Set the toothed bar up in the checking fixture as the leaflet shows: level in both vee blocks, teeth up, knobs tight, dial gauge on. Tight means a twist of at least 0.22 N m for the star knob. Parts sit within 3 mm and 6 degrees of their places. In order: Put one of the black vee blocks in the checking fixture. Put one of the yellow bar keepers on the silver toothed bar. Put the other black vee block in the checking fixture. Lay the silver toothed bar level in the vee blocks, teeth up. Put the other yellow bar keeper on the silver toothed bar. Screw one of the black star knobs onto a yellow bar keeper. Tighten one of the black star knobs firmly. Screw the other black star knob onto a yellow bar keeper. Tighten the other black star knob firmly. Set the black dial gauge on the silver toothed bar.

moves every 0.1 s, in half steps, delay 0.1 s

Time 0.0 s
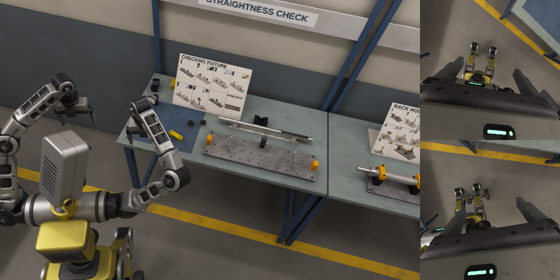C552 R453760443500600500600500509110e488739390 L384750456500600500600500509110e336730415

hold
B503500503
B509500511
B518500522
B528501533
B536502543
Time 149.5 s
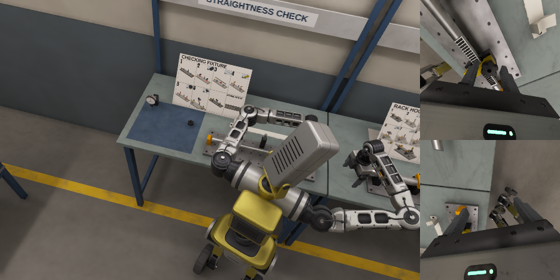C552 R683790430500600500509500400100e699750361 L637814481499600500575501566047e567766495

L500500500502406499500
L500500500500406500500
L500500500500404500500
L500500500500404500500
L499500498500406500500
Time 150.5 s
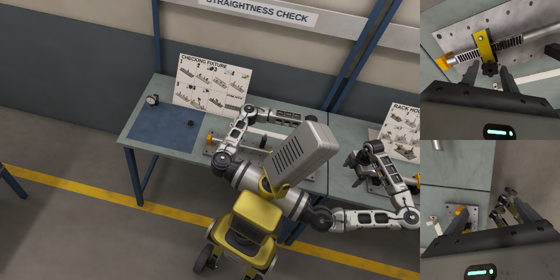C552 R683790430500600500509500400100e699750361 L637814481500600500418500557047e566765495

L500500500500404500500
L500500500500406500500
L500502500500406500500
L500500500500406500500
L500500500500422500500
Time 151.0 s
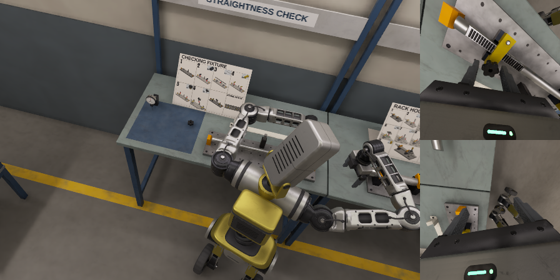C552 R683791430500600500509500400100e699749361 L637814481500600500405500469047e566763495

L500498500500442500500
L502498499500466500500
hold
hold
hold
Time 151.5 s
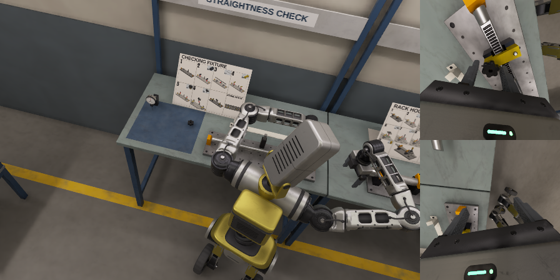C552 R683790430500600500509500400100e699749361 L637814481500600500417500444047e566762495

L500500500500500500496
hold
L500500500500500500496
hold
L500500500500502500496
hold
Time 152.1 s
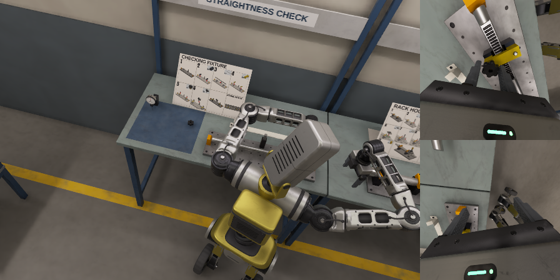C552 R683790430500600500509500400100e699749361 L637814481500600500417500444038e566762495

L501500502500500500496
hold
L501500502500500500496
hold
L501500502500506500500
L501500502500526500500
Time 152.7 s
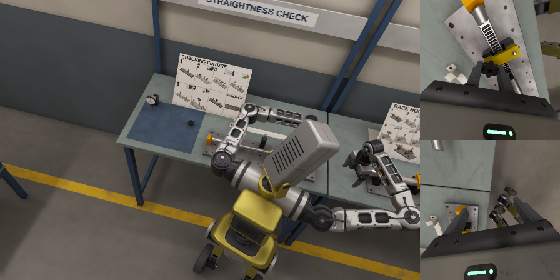C552 R683790430500600500509500400100e699749361 L637814480499600500416499445033e566762495

L503500501500550500500
L501500502500576500500
L501500502500592500500
L501500502500596500500
L501500502500598500500
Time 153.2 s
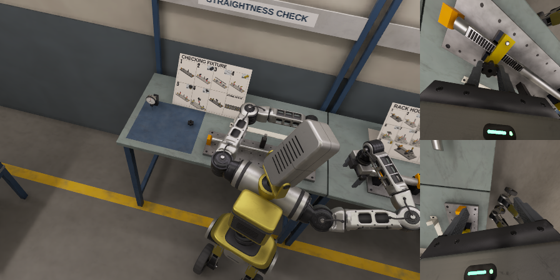C552 R683790430500600500509500400100e699749361 L637814480499600500400499505033e566763495

L503500501500600500500
L503500501500598500500
L503500501498598501500
L503500501498600501500
L503500501500600500500
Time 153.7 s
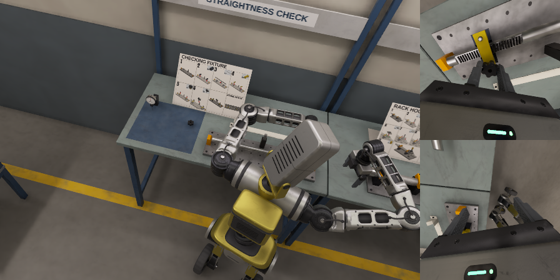C552 R683790430500600500509500400100e699749361 L636814480499600500445500583033e567765495

L503500501499598498500
L503500501499598498500
L503500501499598498500
L503500501500598500500
L503500501498600501500
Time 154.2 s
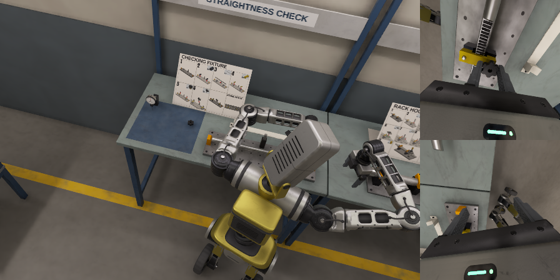C552 R683790430500600500509500400100e699749361 L636814481499600501534500594033e567765495

L503500501498600501500
L503500501499598498500
L503500501499598498500
L503500501498598501500
L503500501500598500500
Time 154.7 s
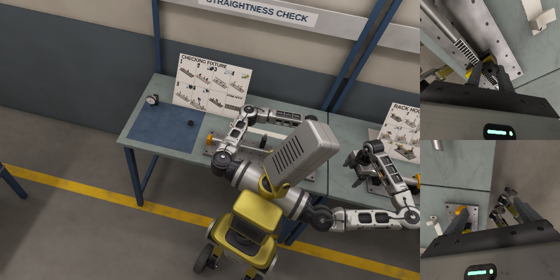C552 R683790430500600500509500400100e699749361 L637814481500600500596500528033e567766495

L501500502500598500500
L501500502500600500500
L503500501500600500500
L503498501500598500500
L503498501498598501500
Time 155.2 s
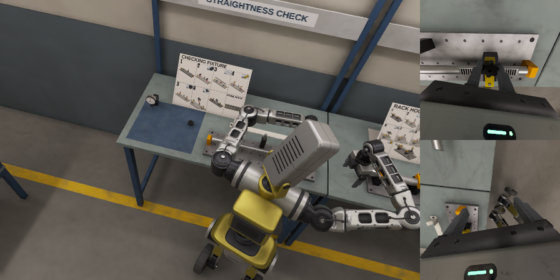C552 R683790430500600500509500400100e699749361 L637814481500600500580500439033e567767495

L501498502498598501500
L501498502500590500500
L501498502500572500500
L501498502500550500500
L501498502500524500500
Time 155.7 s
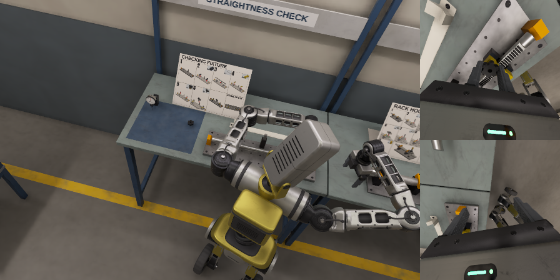C552 R683790430500600500509500400100e699749361 L637814480499600500513500401033e567767495

hold
hold
hold
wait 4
L501498502500500500514
hold
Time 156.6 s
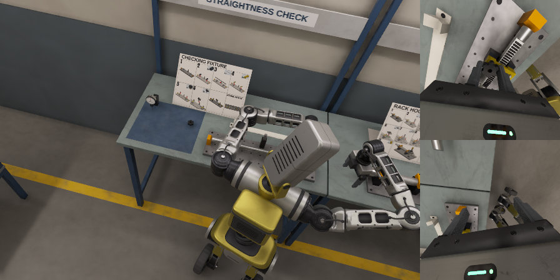C552 R683790430500600500509500400100e699749361 L637814481500600500507500400047e567767495

L500500500
hold
L499500498500496500500
L499502498500482500500
L500502500500468500500
L500502500500458500500
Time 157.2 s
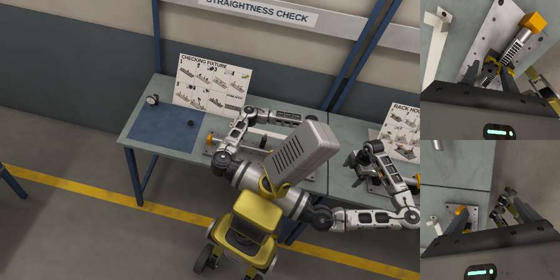C552 R683790430500600500509500400100e699749361 L637814480500600500513500401047e567767495

L500500500500448500500
L500500500500430500500
L500500500500412500500
L500500500500406500500
L500500500500406500500
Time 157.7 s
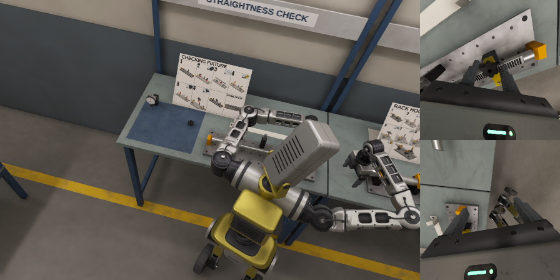C552 R683790430500600500509500400100e699749361 L637814480499600500573500432047e567767495

L498500501502406499500
L499500503502406499500
L501500502500404500500
L502500499500404500500
L501500497500406500500
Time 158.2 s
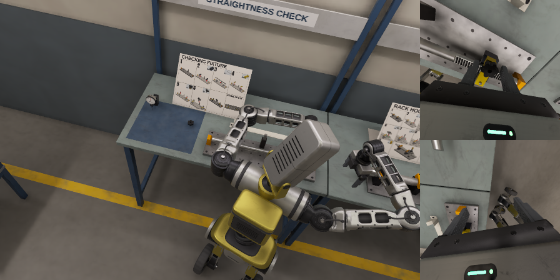C552 R683790430500600500509500400100e699749361 L637814481499600500599501516047e567767495

L500500500500406500500
L500500500502406499500
L500500500502406499500
L500498500500406500500
L500500500500404500500
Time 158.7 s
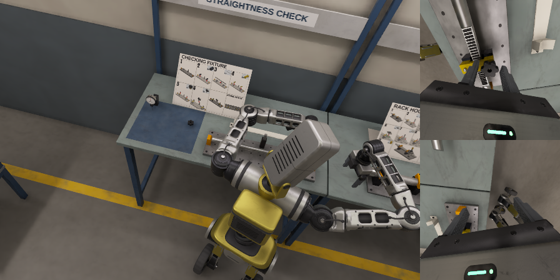C552 R683790430500600500509500400100e699749361 L637814481499600500548500588047e567766495

L500500500500404500500
L500500500500406500500
L500500500502406499500
L500500500502406499500
L500500500500406500500
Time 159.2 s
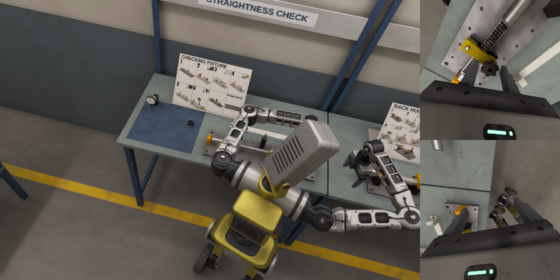C552 R683790430500600500509500400100e699749361 L637814481499600500469500595047e567765495

L500500500500406500500e499488498
L500500500500404500500
L500498500500404500500
L500500500500406500500
L500500500500406500500
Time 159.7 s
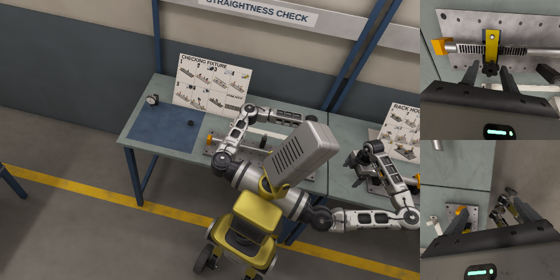C552 R683790430500600500509500400100e699750361 L637814481499600500406500533047e566763495

L500500500500406500500
L500500500500412500500
L500500500500430500500
L500500500500452500500
L500500500500476500500
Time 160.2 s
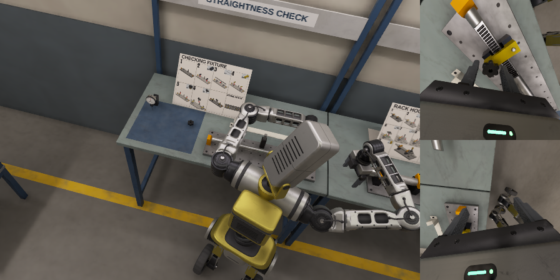C552 R683790430500600500509500400100e699750361 L637814481500600500414500450047e566762494

hold
hold
L500500500500500500496
hold
L500500500500500500496
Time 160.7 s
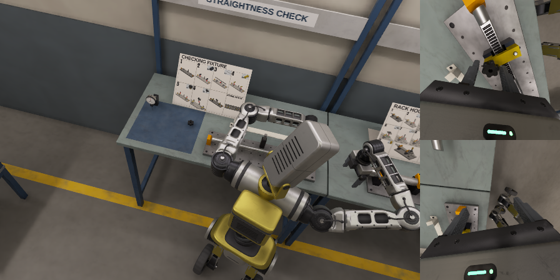C552 R683790430500600500509500400100e699750361 L637814481500600500417500444043e566762494

hold
L500500500500500500496
hold
L500500500500500500496
hold
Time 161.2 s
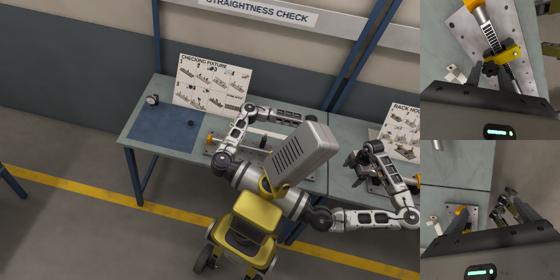C552 R683790430500600500509500400100e699750361 L637814480500600500417500444033e566762494

L503500501500500500496
hold
L503500501500506500500
L503500501500524500500
L503500501500546500500
L503500501500572500500
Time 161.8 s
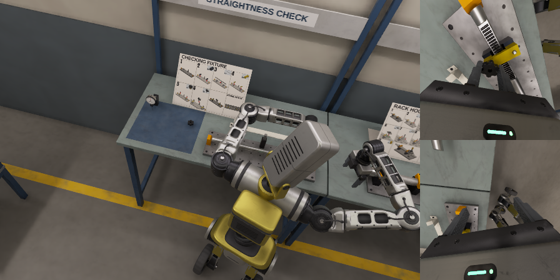C552 R683790430500600500509500400100e699750361 L637814480500600500411499455033e566762494

L503500501500590500500
L503500501500594500500
L503500501500596500500
L501500502500596500500
L501500502500596500500
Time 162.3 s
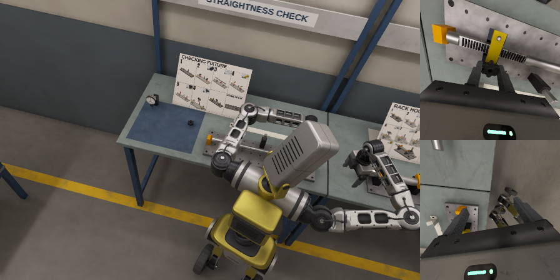C552 R683790430500600500509500400100e699750361 L637814480499600500407500537033e566764495

L501500502500596500500
L503500501500596500500
L503500501500596500500
L503500501500596500500
L503500501500596500500
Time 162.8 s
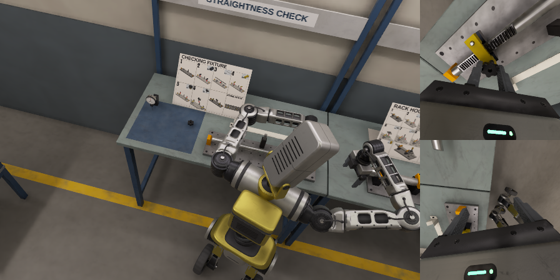C552 R683790430500600500509500400100e699750361 L637814481500600500472500596033e566765495

L501500502498596501500
L501500502498596501500
L501500502500596500500
L501500502500596500500
L501500502500596500500
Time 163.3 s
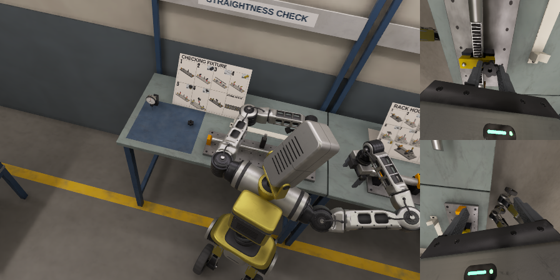C552 R683790430500600500509500400100e699750361 L637814481499600500559500581033e566766495

L501500502500596500500
L503500501498596501500
L503500501498594501500
L501500502500594500500
L501500502500596500500
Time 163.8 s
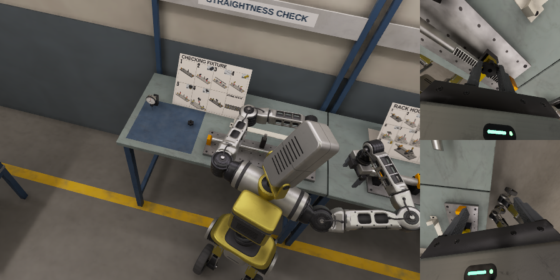C552 R683790430500600500509500400100e699750361 L637814481500600500600500504033e567767495

L501500502500590500500
L501500502500570500500
L501500502500548500500
L501500502500524500500
hold
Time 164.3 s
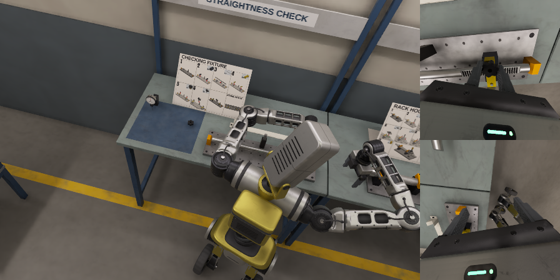C552 R683790430500600500509500400100e699750361 L637814480500600500582500442033e567767495

hold
L501500502500500500500
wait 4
L501500502500514500500
L501500502500534500500
L501500502500554500500
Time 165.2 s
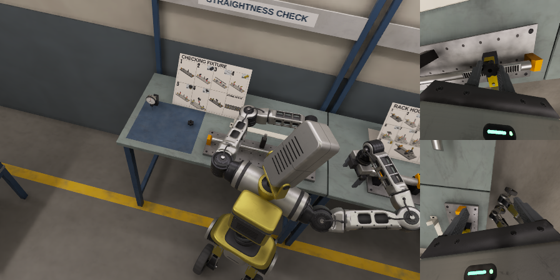C552 R683790430500600500509500400100e699750361 L637814480500600500575500434033e567767495

L501500502500568500500
L503500501500574500500
L503500501500572500500
L503500501498560501500
L503498501498542501500
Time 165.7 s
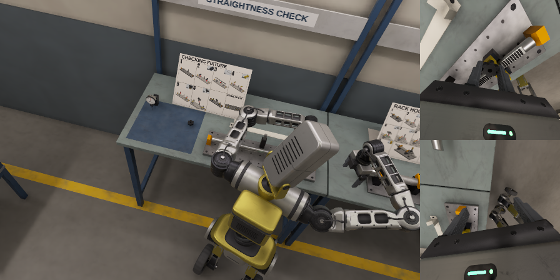C552 R683790430500600500509500400100e699750361 L637814480500600500521500402033e567768495

L503498501500522500500
hold
hold
hold
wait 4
L503498501499500498514
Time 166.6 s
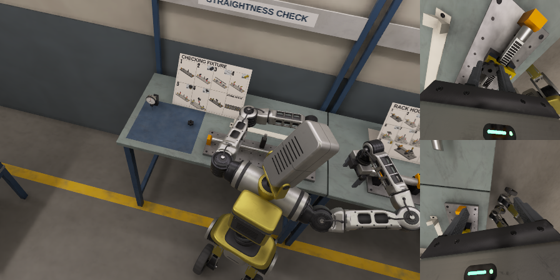C552 R683790430500600500509500400100e699750361 L637814480499600500507500400033e567768495

hold
L500500500
hold
L500500500500498500500
L500502500500486500500
L500502500500470500500
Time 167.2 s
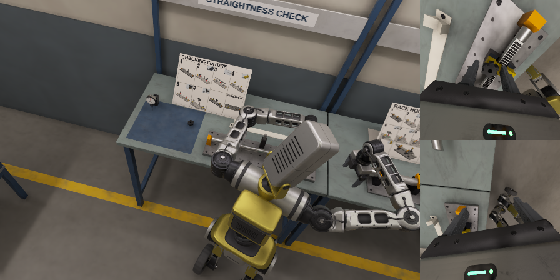C552 R683790430500600500509500400100e699750361 L637814481500600500509500400047e567768495

L500502500501460502500
L500500500501452502500
L499500498500436500500
L499500498502416499500
L500500500500408500500
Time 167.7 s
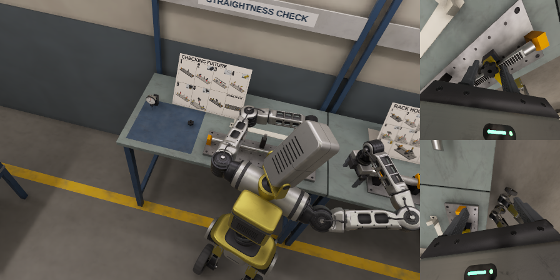C552 R683790430500600500509500400100e699750361 L637814480500600500555500417047e567768495

L500498500500406500500
L501500502500404500500
L500500500500406500500
L500500500500406500500
L500500500502406499500
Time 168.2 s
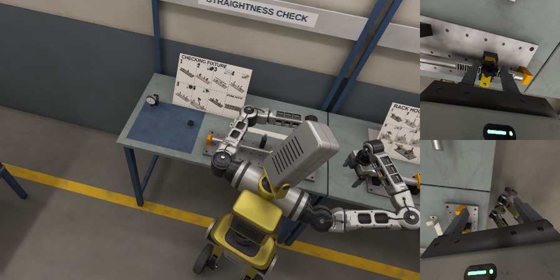C552 R683790430500600500509500400100e699750361 L637814481499600500599500483047e567767495

L500500500502404499500
L500500500500404500500
L500500500500406500500
L500500500500406500500
L500500500500406500500
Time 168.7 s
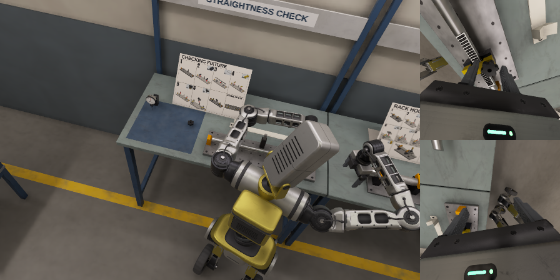C552 R683790430500600500509500400100e699750361 L637814481499600500567500574047e567767495

L500500500500406500500
L500500500500406500500
L500500500500404500500
L500500500502404499500
L500500500502406499500
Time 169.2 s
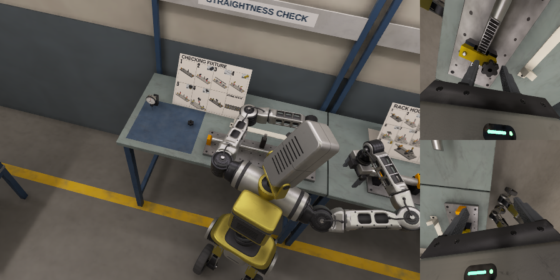C552 R683790430500600500509500400100e699750361 L637814481500600500482500598047e566766495

L500500500500406500500
L498500501500406500500
L500500500500406500500
L500500500500406500500
L500500500500404500500
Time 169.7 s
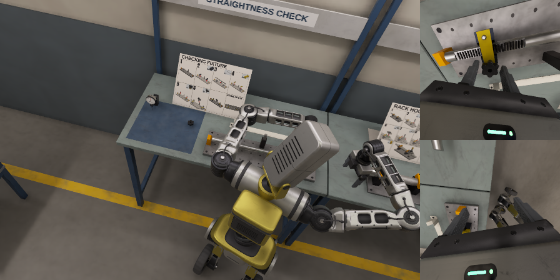C552 R683790430500600500509500400100e699750361 L637814481500600500412500547047e566765495

L500500500500404500500
L500500500500406500500
L500500500500408500500
L500500500500424500500
L500500500500444500500e502492499
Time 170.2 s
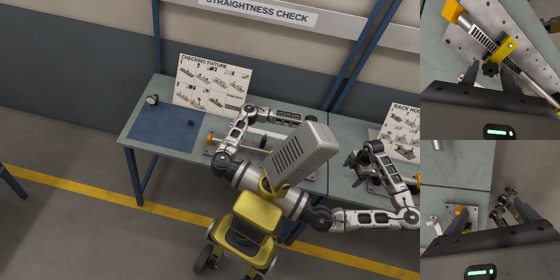C552 R683790430500600500509500400100e699750361 L637814481500600500408500461047e566764495

L500500500500470500500
L500500500500490500500
hold
hold
L500500500500502500496
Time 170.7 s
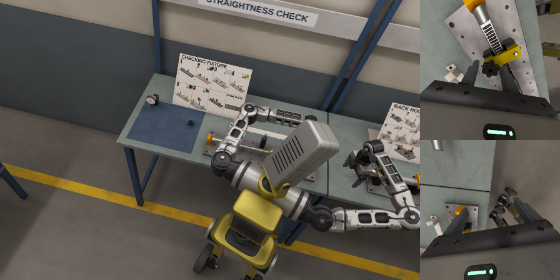C552 R683791430500600500509500400100e699749361 L637814481500600500417500444047e566763495

hold
L500500500500500500496
hold
L500500500500500500496
hold
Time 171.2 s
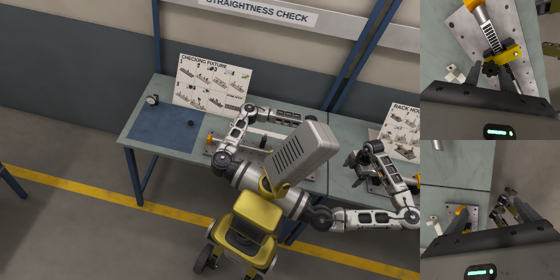C552 R683790430500600500509500400100e699749361 L637814481500600500417500444034e566763495

L500500500500500500496
hold
L503500501500502500496
L502500499500512500500
L502500499500528500500
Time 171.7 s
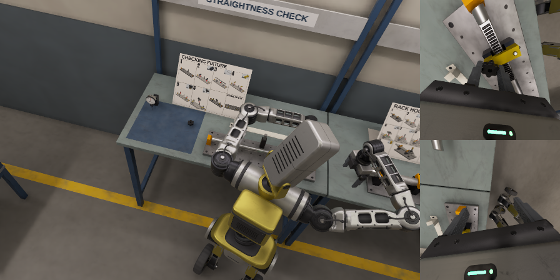C552 R683790430500600500509500400100e699749361 L636814481500600500416500446033e566763495

L502500499500546500500
L502500499500562500500
L502500499500568500500
L502498499500568500500
L502498499500570500500
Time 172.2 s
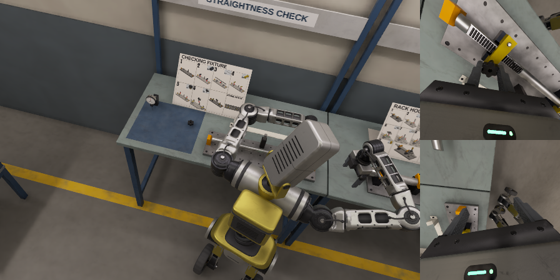C552 R683790430500600500509500400100e699749361 L637814481500600500401500487033e566764495

L502498499500570500500
L502498499500568500500
L502498499500568500500
L502498499500556500500
L500498500500540500500
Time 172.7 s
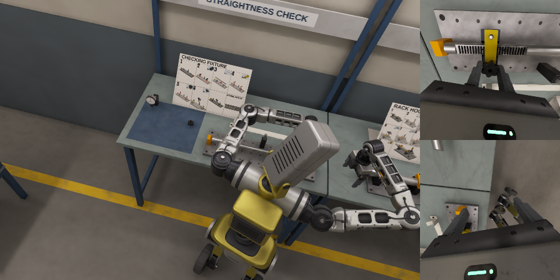C552 R683790430500600500509500400100e699749361 L637814481500600500416500554033e566765495

L500498500500524500500
hold
hold
hold
hold
hold
L500496500
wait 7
L500496500500510500500
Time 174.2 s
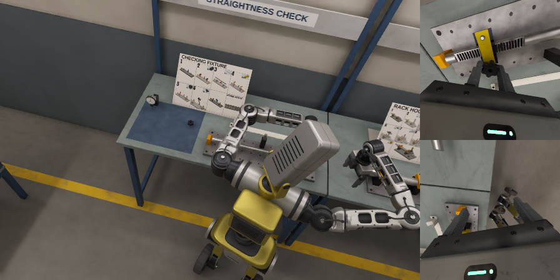C552 R683790430500600500509500400100e699749361 L637814481500600500425500566033e566765495

L500496500500524500500
L500496500500538500500
L500496500500548500500
L500496500498552501500
L500496500498552501500
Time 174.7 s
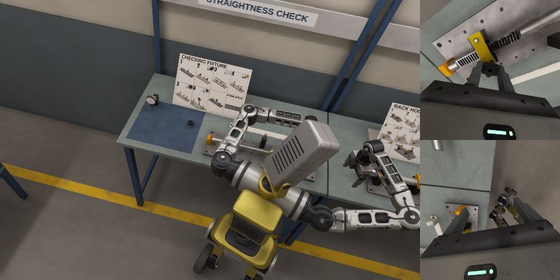C552 R683790430500600500509500400100e699749361 L637814481500600500449500586033e566765495

L500496500500542500500
L501496502500528500500
L501496502500516500500
hold
hold
